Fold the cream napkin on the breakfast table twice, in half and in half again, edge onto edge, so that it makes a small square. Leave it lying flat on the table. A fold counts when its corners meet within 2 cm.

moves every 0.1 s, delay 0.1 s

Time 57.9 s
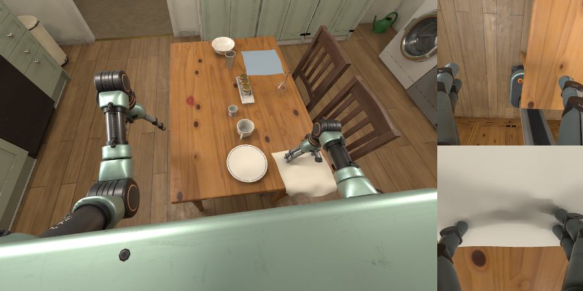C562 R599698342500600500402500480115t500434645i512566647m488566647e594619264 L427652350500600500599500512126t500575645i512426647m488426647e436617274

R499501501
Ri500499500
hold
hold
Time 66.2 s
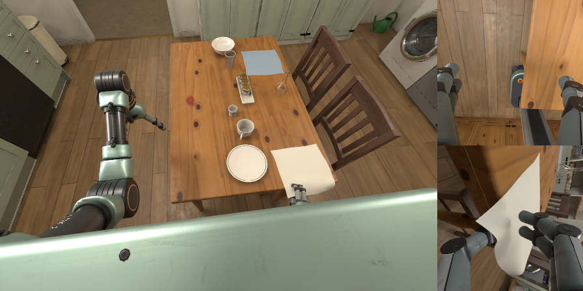C562 R583698300514548586509412547018t500483645i512518646m488518646e580610198 L427652350500600500599500512126t500575645i512426647m488426647e436617274

Rt500501500i500499500m500499500
Rt500504500i500497500m500498500
Rt500499501i500501501m500501501
Rt500497501i500500501m500500501
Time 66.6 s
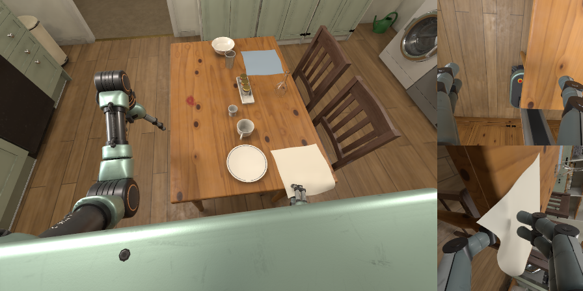C562 R583698300514548586509412547012t500487644i512516646m488516646e580610198 L427652350500600500599500512126t500575645i512426647m488426647e436617274

hold
hold
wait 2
R500500496t500501500i500498500m500498500
R501500494t500504500i500495500m500494500
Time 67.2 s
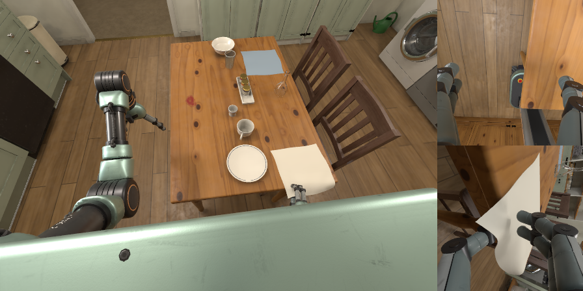C562 R583698300514548586509412547017t500483645i512517647m488517647e580610198 L427652350500600500599500512126t500575645i512426647m488426647e436617274

R502498495497500499500i500495500
R501496498493500498500t500504500i500495500m500494500
R501495500492500498500t500504500i500495500m500494500
R500495500492499498500t500504500i500495500m500494500
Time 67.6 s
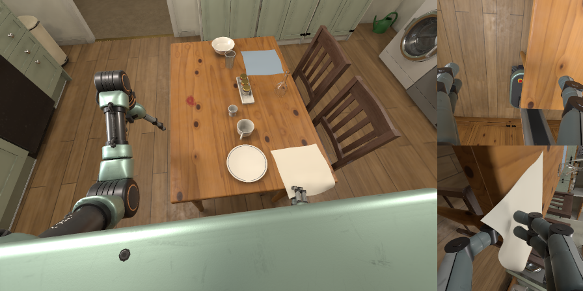C562 R584698299515552584508415551008t500487645i512512647m488511647e581609197 L427652350500600500599500512126t500575645i512426647m488426647e436617274

R500495500492499498500t500504501i500494500m500494500
R500495501492499498500t500504500i500494499m500494499
R500495501492500498500t500505500i500494500m500494500
R500495500492500499500t500506499i500494499m500495499
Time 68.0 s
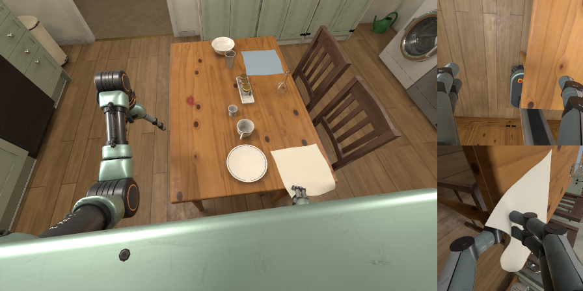C562 R584696299515561578505421561000t500490646i512506647m488505647e583607196 L427652350500600500599500512126t500575645i512426647m488426647e436617274

R501495501490500498500t500505499
R501494502487500497500t500506497i500496498m500494497
R500493503484500497500t500510496i500493497m500491496
R499492504482500498500t500512494i500491496m500489495
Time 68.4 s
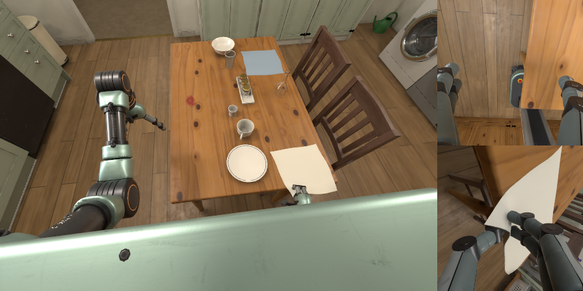C562 R584694300518571568503431572000t500491647i512504647m488504648e586607197 L427652350500600500599500512126t500575645i512426647m488426647e436617275

R499492504482501498500
R499492505482501497500
R500492506482502497500
R501492508482503497500
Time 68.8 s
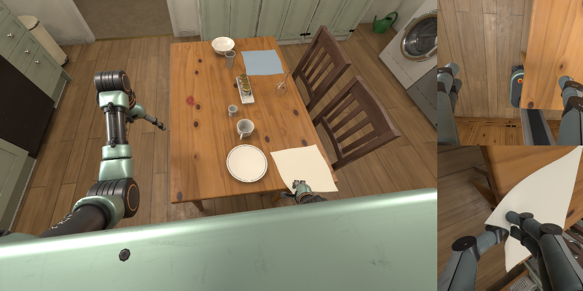C562 R584692301521586547502451587000t500492646i512502647m488504648e588610203 L427652350500600500599500512126t500575645i512426647m488426647e436617274

R502493509482503497500
R502492512482503498500
R502491515482502498500
R502490520483501497500
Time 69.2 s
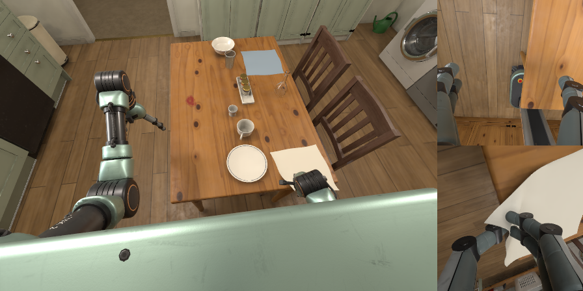C562 R585689305526594523504476597000t500492646i512502647m488504648e588618216 L427652350500600500599500512126t500575645i512426647m488426647e436617274

R501488524484500497500
R501488527486498498500
R500491528488496499500
R498495529491494499500
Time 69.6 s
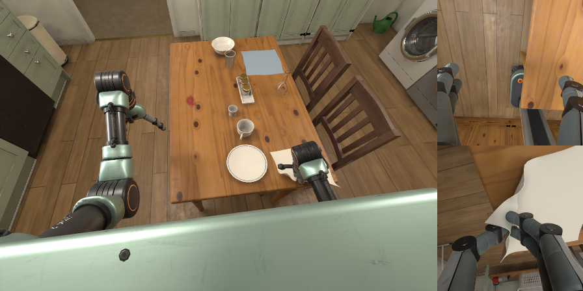C562 R586685315529596501503498600000t500492646i512502647m488504648e583625236 L427652350500600500599500512126t500575645i512426647m488426647e436617274

R497499528494494498500
R496501529495494498500
R494502529496494499500
R494504528498495499500
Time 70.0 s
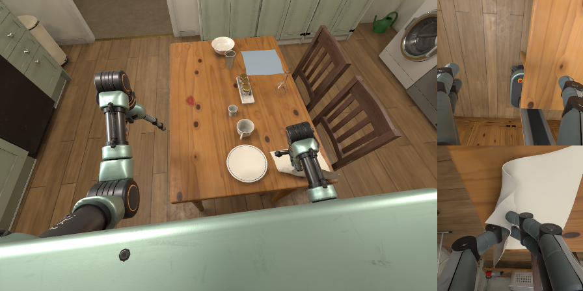C562 R585684327531595492494510599000t500492646i512502647m488504648e576627252 L427652349500600500599500512126t500575645i512426647m488426647e436617274

R494507525499496499500
R494508522499498499500
R491509520498499499500
R488509515497500499500
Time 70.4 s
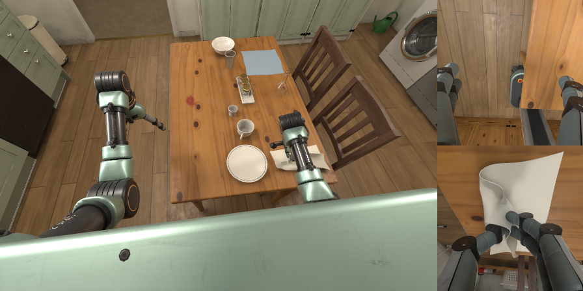C562 R582687338532594491489513598000t500492646i512502647m488504648e570626264 L427652349500600500599500512126t500575645i512426647m488426647e436617274

R485509512496501499500
R484509509495501499500
R485508506495501499500
R491504502
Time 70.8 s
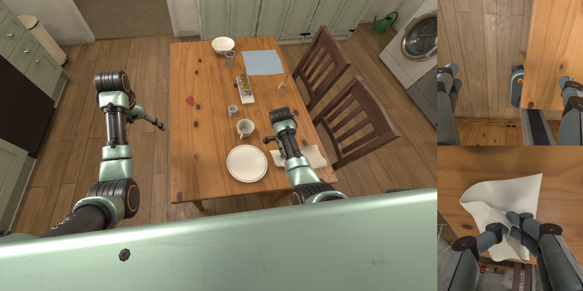C562 R577692344534593485490520598000t500492646i512502647m488504648e563624274 L427652349500600500599500512126t500575645i512426647m488426647e436617274

R497501500
R500499499
hold
hold
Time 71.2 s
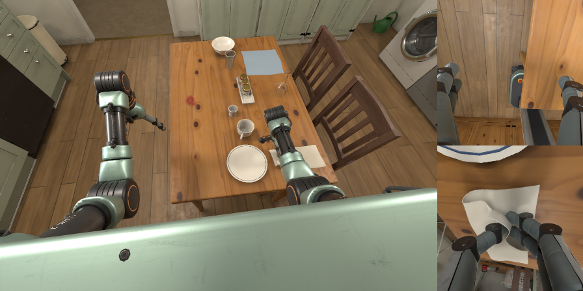C562 R574693345534592482491522597000t500492646i512502647m488504648e561623277 L427652349500600500599500512126t500575645i512426647m488426647e436617274

hold
hold
R500498499
hold
hold
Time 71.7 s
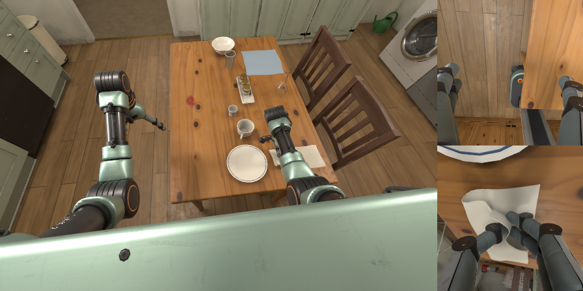C562 R574693345534592482491522597000t500492646i512502647m488504648e561623277 L427652349500600500599500512126t500575645i512426647m488426647e436617274

hold
R500499500500507500500
R500498500500514500500
R501498500500516500500
R501498500500516500500
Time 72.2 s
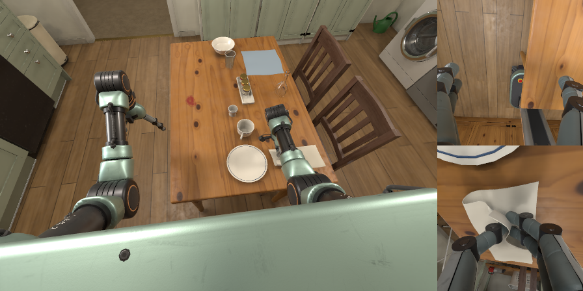C562 R574693345532592479500522598000t500492646i512502647m488504648e562622279 L427652349500600500599500512126t500575645i512426647m488426647e436617274

R501498499500516500500
R500498499500517500500
R500498499500517500500
R500498500500516500500
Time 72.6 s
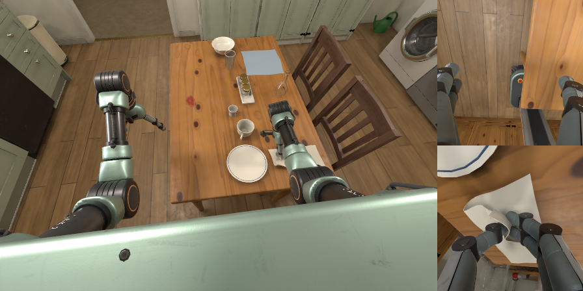C562 R574692345526592472524522595000t500492646i512502647m488504648e563620284 L427652349500600500599500512126t500575645i512426647m488426647e436617274

R500498499500516500500
R500499499500515500500
R500499499500509500500
hold
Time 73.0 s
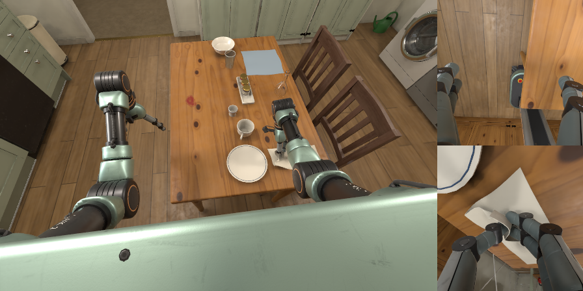C562 R574692345519592466545522586000t500492646i512502647m488504648e565617287 L427652349500600500599500512126t500575645i512426647m488426647e436617273

R500498499501501500500
hold
hold
R501501501505499498500t500511495i500494497
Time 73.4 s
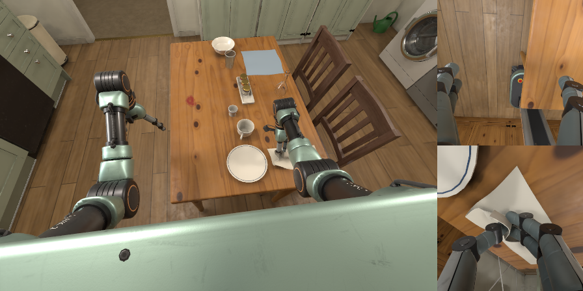C562 R574692345518592466548522585000t500492646i512502647m488504648e566617287 L427652349500600500599500512126t500575645i512426647m488426647e436617273

R503503503509499497500t500508496i500496497m500493496
R502504504510500497500t500498498i500507499m500504498
R500504506510500497500t500500499i500505500m500503499
R495503509507500498500t500490500i500513500m500512499
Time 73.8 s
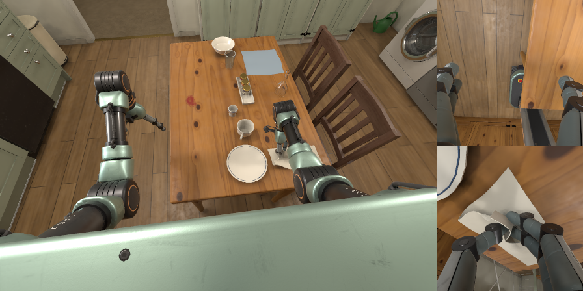C562 R575693346521595475548512587000t500492645i512504646m488505647e566620283 L427652349500600500599500512126t500575645i512426647m488426647e436617274

R490502510t500494501i500507501m500507500
R487501510t500489500i500512500m500512500
R486501509t500496500i500504500m500504500
R485499510501499499500t500490500i500511500m500511500
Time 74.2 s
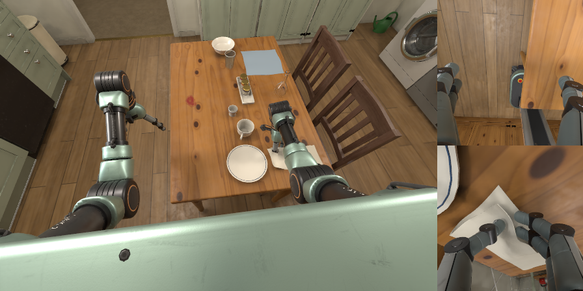C562 R572695351523595481549506587013t500484645i512514647m488514646e563619285 L427652349500600500599500512126t500575645i512426647m488426647e436617274

R486497510502497499500t500496500i500504500m500504500
R487495510504494499500t500493500i500507500m500507500
R489491510506492499500t500496500
R494483507504494499500t500493500i500507500m500507500
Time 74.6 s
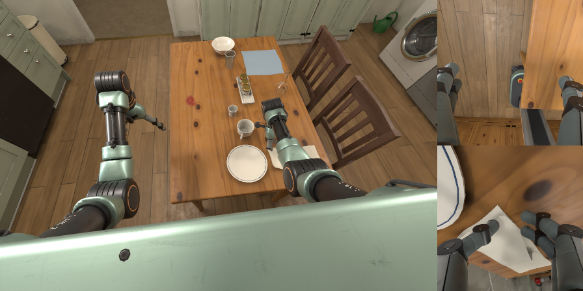C562 R566694355525596485545503589029t500476645i512522646m488522646e558617288 L427652349500600500599500512126t500575645i512426647m488426647e436617273

R501475504502497499500t500496500i500504500m500504500
R506470502t500493500i500507500m500507500
R508470501
R505481500
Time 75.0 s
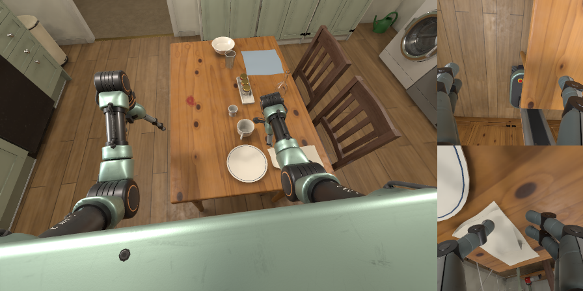C562 R566685358527596490539498592042t500469645i512529647m488529646e558619285 L427652349500600500599500512126t500575645i512426647m488426647e436617274

R502493499m500502500
hold
hold
R505499497499488502500t500498500i500502500m500502500
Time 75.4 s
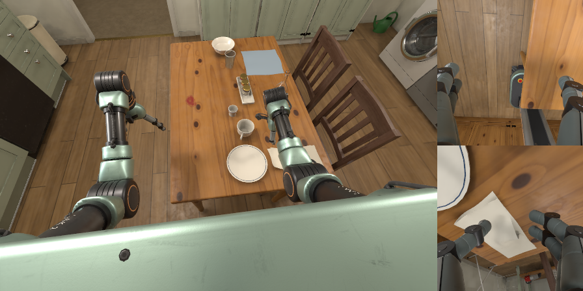C562 R567681359527596490539499592049t500466645i512532647m488533646e559619285 L427652349500600500599500512126t500575645i512426647m488426647e436617274

R509498494497475503500t500497500i500504500m500504500
R512499492497469504500
R512499492497468504500t500496500i500504500m500504500
R512500492497469504500
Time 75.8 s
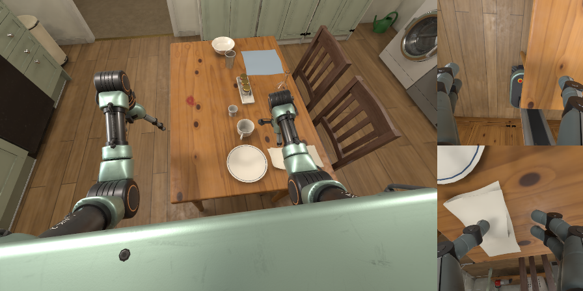C562 R571680357525597496506503600055t500463645i512536646m488536646e562621280 L427652349500600500599500512126t500575645i512426647m488426647e436617274

R512501493497469504500t500496500i500504500m500504500
R513502493496469504500
R513502493496469504500t500496500i500504500m500504500
R513502493497469505500
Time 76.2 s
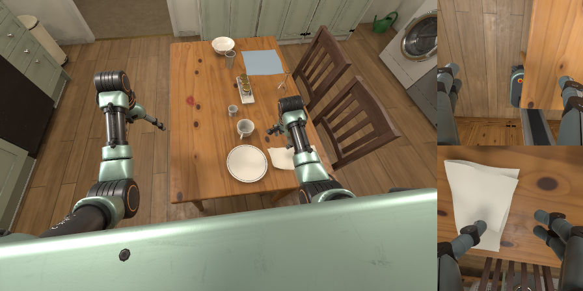C562 R576681354520598501460507592063t500459645i512539646m488539646e569623274 L427652349500600500599500512126t500575645i512426647m488426647e436617274

R513502492497469505500t500496500i500504500m500504500
R514502493497469504500
R514503494497469504500t500496500i500504500m500504500
R515505493497468504500i500504500m500504500
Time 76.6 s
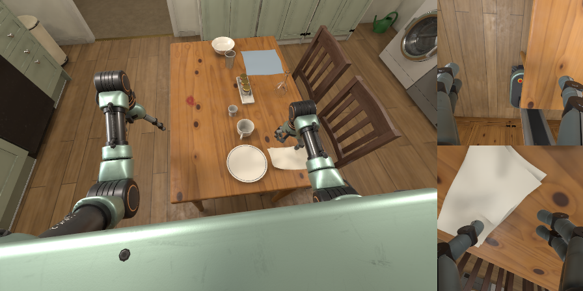C562 R581683352512599504424507564070t500455645i512543647m488543646e577623270 L427652349500600500599500512126t500575645i512426647m488426647e436617274

R515506493497469504500t500496500i500504500m500504500
R515510493497469504500t500496500i500504500m500504500
R514515493496469504500t500496500i500504500
R514519493496469504500t500496500i500504500m500504500
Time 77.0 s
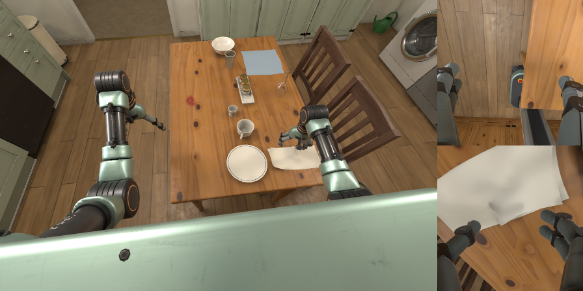C562 R587687349505600503403504524080t500451645i512548647m488548646e586621268 L427652349500600500599500512126t500575645i512426647m488426647e436617274

R513518495497471504500
R508511497499481503500
R502503499500493501500
hold
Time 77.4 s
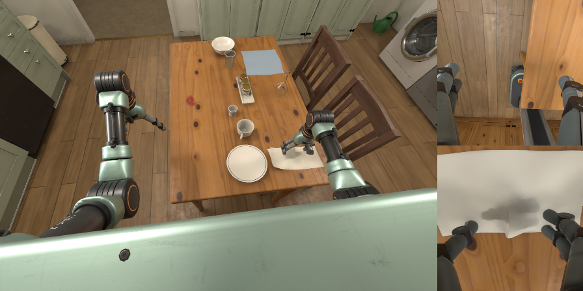C562 R591693347499600500400499490086t500448645i512551647m488551647e589620269 L427652349500600500599500512126t500575645i512426647m488426647e436617274

hold
hold
hold
R500501499
R500506499
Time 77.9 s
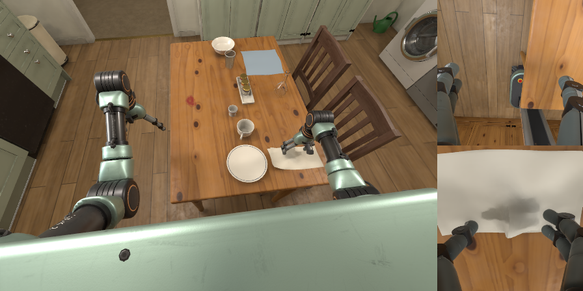C562 R591693348499600500400499490086t500448645i512551647m488551647e589620269 L427652349500600500599500512126t500575645i512426647m488426647e436617274

R500508499
R499507499
R499505499
R499503499
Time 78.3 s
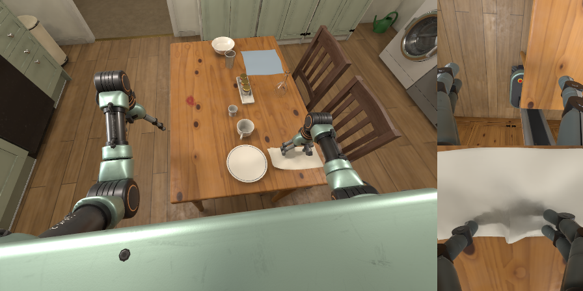C562 R591696347499600500400499490086t500448645i512551647m488551646e588620270 L427652349500600500599500512126t500575645i512426647m488426647e436617274

R500501499
R500500499
R500501499t500496500i500504500m500504500
Ri500505500m500505500
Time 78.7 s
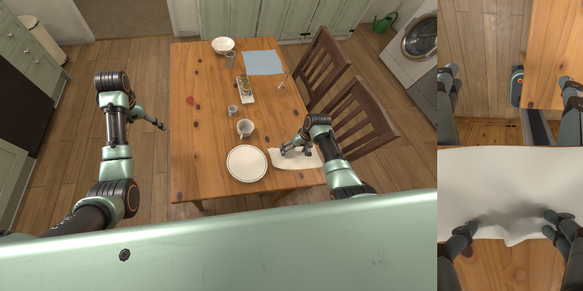C562 R591697348499600500400499490086t500448645i512551647m488551646e587620270 L427652349500600500599500512126t500575645i512426647m488426647e436617274

Rt500496500i500505500m500505500
Rt500497500i500504500m500504500
hold
hold
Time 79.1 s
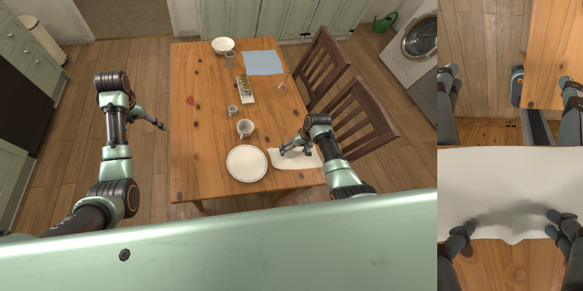C562 R591698348499600500400499490094t500445646i512555647m488556647e587620270 L427652349500600500599500512126t500575645i512426647m488426647e436617274

Rt500494500i500506500m500505500
Rt500493500i500507500m500505500
Rt500494499i500506499m500505500
Rt500496499m500501500
Rt500493499i500505499m500502500
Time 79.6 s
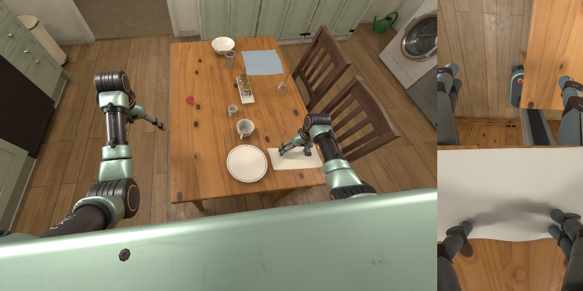C562 R591697348500600500400500490103t500440646i512561647m488560647e587620270 L427652349500600500599500512126t500575645i512426647m488426647e436617274

Rt500494499i500502500
Rt500495499i500499501m500502500
Rm500502500
Rt500495499i500502500m500506499
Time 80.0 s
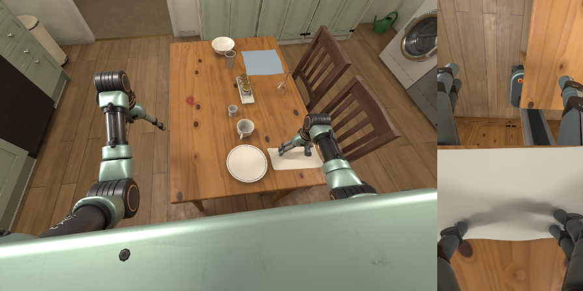C562 R591698348499600500400499490111t500434644i512563646m488561647e587620270 L427652349500600500599500512126t500575645i512426647m488426647e436617274

Rt500498500m500506499
R500501498t500501501m500506499
Rt500503502i500502500
Rm500499500
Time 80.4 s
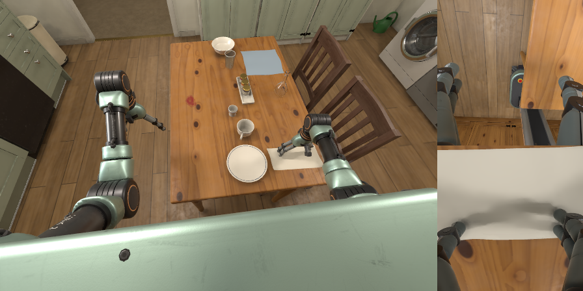C562 R592698348499600500400499490117t500432645i512565646m488568646e587620270 L427652349500600500599500512126t500575645i512426647m488426647e436617274

Rt500503501i500502500
Rt500503501m500497501
Rt500504501
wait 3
R501501498500503500500
R504501497500509500500t500504501
R506501496500514500500t500503501m500498500
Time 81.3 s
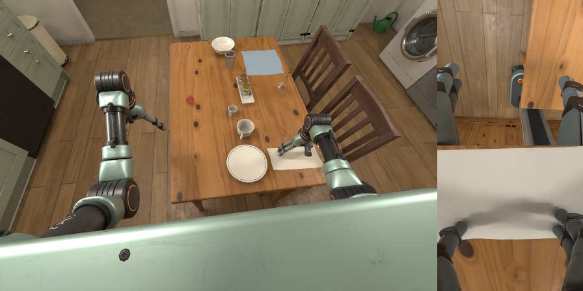C562 R592698348500600500400500492115t500434645i512566647m488566646e587620270 L427652349500600500599500512126t500575645i512426647m488426647e436617274

R507502495500516501500
R508502495500516501500i500499500
R508502494499516501500
R507502493499516501500t500500501
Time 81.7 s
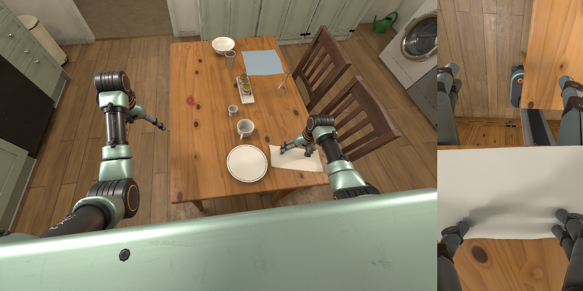C562 R595698347500600501401500512112t500436646i512566646m488565646e590620269 L427652350500600500599500512126t500575645i512426647m488426647e436617274

R507502492500516501500t500499500m500501500
R507502492500516501500
R506502492500516501500
R505502492500516501500
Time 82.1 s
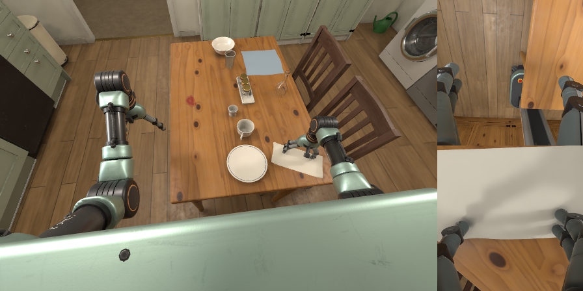C562 R598698345500600500406500534113t500435646i512566646m488565646e592619267 L427652349500600500599500512126t500575645i512426647m488426647e436617274

R505502491500516501500
R505502491500516501500t500499499i500499500
R504502490500516501500
R504501490500516501500i500498501
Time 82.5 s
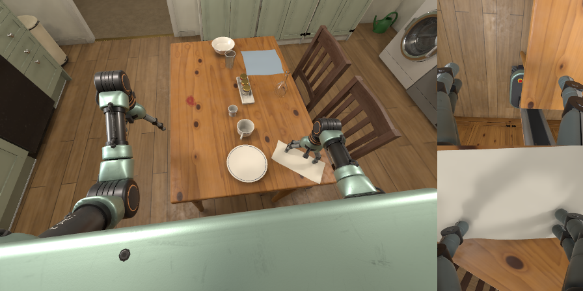C562 R600698342500600500416500554114t500434646i512566646m488565646e594619265 L427652349500600500599500512126t500575645i512426647m488426647e436617274

R504501489500516500500m500499501
R504502489500516500500
R503502488500516500500
R503502487500516500500t500499501
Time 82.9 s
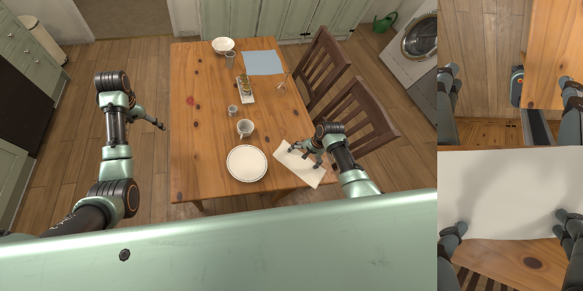C562 R601698339500600501430500572115t500434645i512566647m488566647e596618261 L427652349500600500599500512126t500575645i512426647m488426647e436617274

R504502487500516500500
R504502487499516501500m500498500
R503502486499516501500i500498500
R502502486500516500500
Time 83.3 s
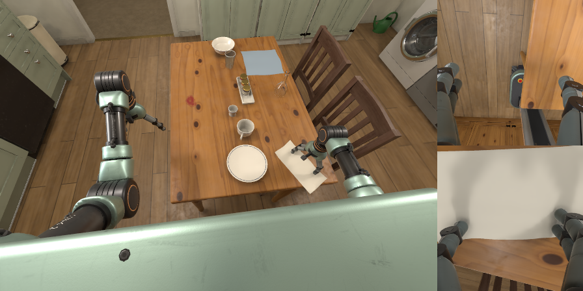C562 R603698334500600501448500585114t500434646i512565647m488565647e599618257 L427652350500600500599500512126t500575645i512426647m488426647e436617274

R503502486500516500500
R502502487500516500500
R502502487500516501500
R501502489500514501500
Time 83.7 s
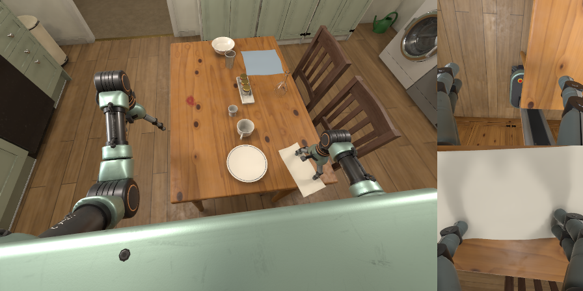C562 R604698330501600500468500595114t500433646i512565646m488565647e602617253 L427652350500600500599500512126t500575645i512426647m488426647e436617274

R501502491500512500500
R500502493500509500500t500501499
hold
Ri500499501
